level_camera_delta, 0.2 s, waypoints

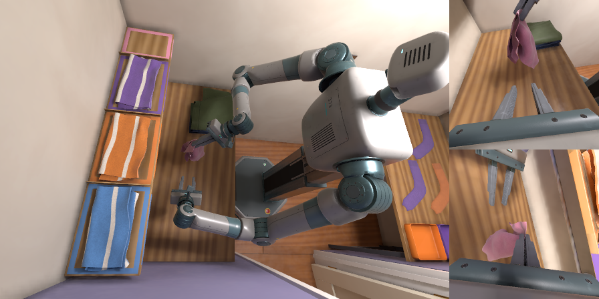R 27 934 366, -71 70 -13, -68 -61 40, 3. L 3 1051 224, 2 71 70, 100 0 -2, 40. Base. Camera 1202, 16 92 35, 98 -17 0

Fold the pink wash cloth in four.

R491501498489512500503 L495507488494492500500 B500500500
